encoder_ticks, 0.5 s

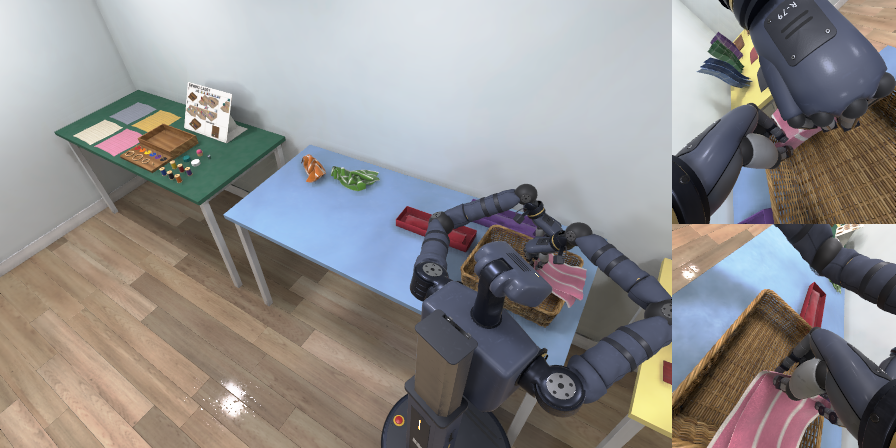R joints 107 14 -92 91 120 -62 -34, 447 95 186, 9 -6 -99, -26 96 -8, 0, tips 14 34 124, 17 49 125, 7 45 63, -11 43 56, -22 42 51. L joints 76 39 -52 93 96 -84 -23, 545 121 186, 1 -3 -100, -27 96 -3, 0, tips 15 -43 124, 16 -59 125, 7 -45 63, -10 -43 56, -22 -42 51. Torso joints 579. Base. Camera -560 -331 1336, 36 63 -69, 81 -58 -10
3269,2212,996,3083,3419,1347,1664,0,14,34,124,17,49,125,7,45,63,-11,43,56,-22,42,51,2915,2490,1460,3108,3137,1093,1789,0,15,-43,124,16,-59,125,7,-45,63,-10,-43,56,-22,-42,51,579,0,0,2048

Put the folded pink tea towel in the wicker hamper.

3257,2149,966,3064,3394,1386,1693,0,16,46,121,19,37,121,7,44,63,-11,44,55,-21,41,51,2870,2546,1467,3141,3142,1097,1755,0,16,-54,120,17,-47,121,7,-45,63,-10,-43,55,-21,-42,51,578,0,0,2048
